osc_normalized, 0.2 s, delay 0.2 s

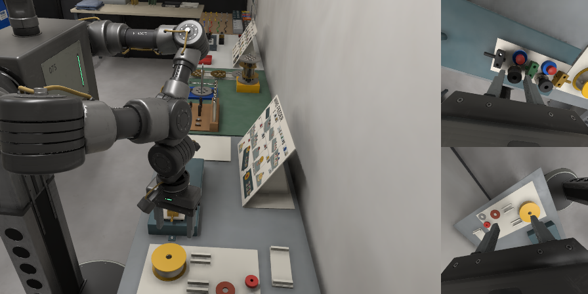R 485 -301 1113, 0 0 -100, -97 24 0, 66. L 401 45 962, 0 0 -100, 17 -99 0, 40. Camera 613 -855 1705, -5 84 -54, 100 8 4

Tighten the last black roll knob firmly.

[0.000, 0.000, 0.000, 0.000, 0.000, 0.000, -0.21, -0.001, -0.001, -0.002, 0.001, 0.001, 0.613, 0.28]
